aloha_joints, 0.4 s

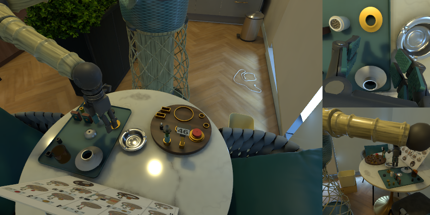R joints 81 65 79 112 79 74 -81, 649 -359 848, 0 0 -100, 77 64 0, 68. Torso joints 715. Camera 1169 -229 1431, -68 13 -72, 22 98 -3
[1.417, 1.138, 1.384, 1.951, 1.380, 1.294, -1.418, 0.60, 0.715]

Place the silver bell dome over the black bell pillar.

[1.376, 1.243, 1.355, 1.918, 1.361, 1.224, -1.735, 0.60, 0.717]
